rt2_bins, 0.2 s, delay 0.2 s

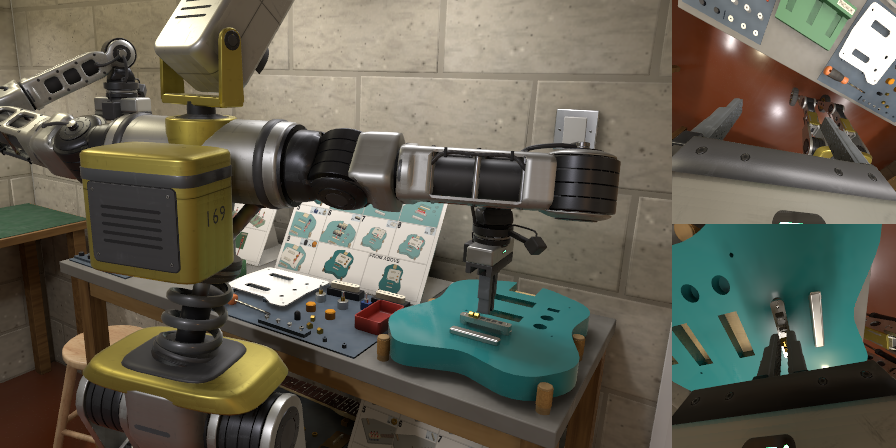R 318 -401 96, 0 0 -100, -97 24 0, 10. L 305 371 322, 0 0 -100, 0 -100 0, 110. Base. Camera -687 -487 503, 90 34 -26, 36 -93 1

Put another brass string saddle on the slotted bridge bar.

0 128 128 124 136 119 128 255 128 128 128 128 128 128 0 128 128 128
